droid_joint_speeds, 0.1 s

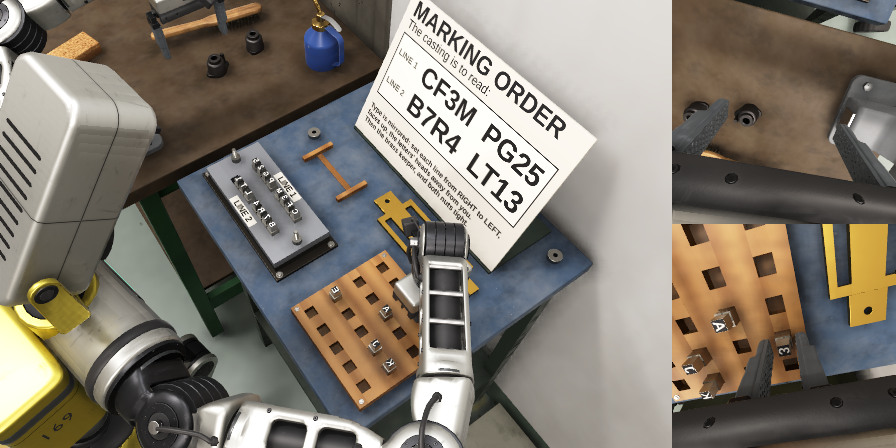R joints 122 62 -121 104 -77 85 -39, 426 -321 30, 0 0 -100, 97 -24 0, 25. L joints 121 43 -109 66 -70 102 -82, 518 323 164, 0 0 -100, -97 23 0, 110. Torso joints 355. Base. Camera 52 -487 912, 38 37 -85, 67 -74 -2

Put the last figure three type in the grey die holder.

[0.00, 0.00, 0.00, 0.00, 0.00, 0.00, 0.00, 1.00, 0.00, 0.00, 0.00, 0.00, 0.00, 0.00, 0.00, 0.00, 0.000, 0.000, 0.000, 0.00]
